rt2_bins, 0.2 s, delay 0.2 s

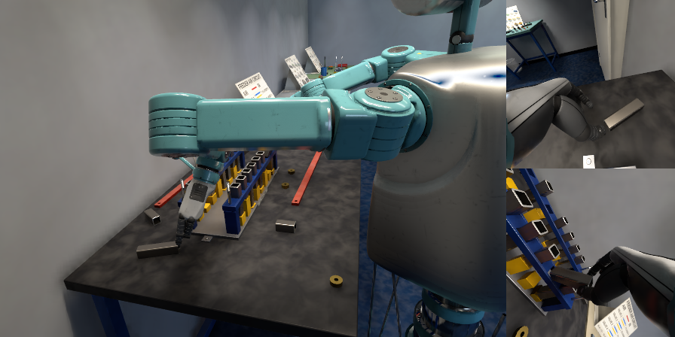R 619 34 173, 49 -18 -85, 72 63 28, 9, tips 19 30 124, 18 64 125, 6 45 63. L 424 468 68, 37 26 -89, 81 -57 17, 28, tips 15 -17 124, 15 -76 125, 6 -44 74. Base. Camera -242 666 502, 78 -49 -39, -56 -82 -8

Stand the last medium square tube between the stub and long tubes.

0 129 137 128 99 132 128 255 128 128 128 129 127 127 128 128 128 128 128 128 128 128 128 181 128 128 128 128 128 128 128 128 128 128 128 128
